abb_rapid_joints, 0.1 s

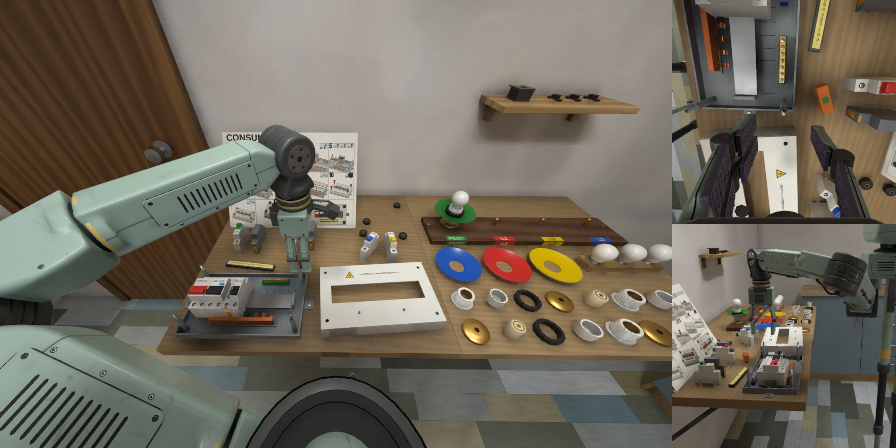R joints -80 110 72 124 63 93 41, 578 79 120, 0 0 -100, 100 2 0, 58. Torso joints 582. Base. Head 0 42. Camera 239 0 518, 74 0 -67, 0 -100 0
MoveAbsJ [-80.3,110.1,72.0,124.5,63.4,92.9,41.1], vmax, fine, tool0;
g_MoveTo 58.3;
Set_torso [581.7];
Set_base [0.0,0.0,0.0];
Set_head [0.1,42.0];

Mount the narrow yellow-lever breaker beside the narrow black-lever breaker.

MoveAbsJ [-72.3,109.3,72.5,122.7,64.5,93.1,34.3], vmax, fine, tool0;
Set_base [-0.1,-0.1,0.0];
